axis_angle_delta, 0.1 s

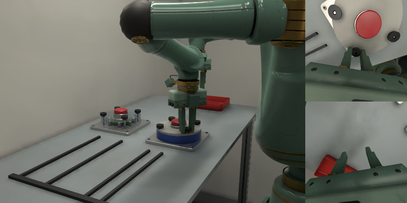R 432 -214 948, 0 0 -100, 64 77 0, 50. L 345 98 883, 0 0 -100, -62 -79 0, 22. Base. Camera 5 981 1195, 45 -86 -24, -89 -46 0

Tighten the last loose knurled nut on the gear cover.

right position: 0.0 0.0 0.0; rotation: -0.03 -1.00 0.05 0.1
left position: 0.0 0.0 0.1; rotation: 0.00 0.00 -1.00 27.6; gripper: 0.0
base: 0.0 0.0 0.0
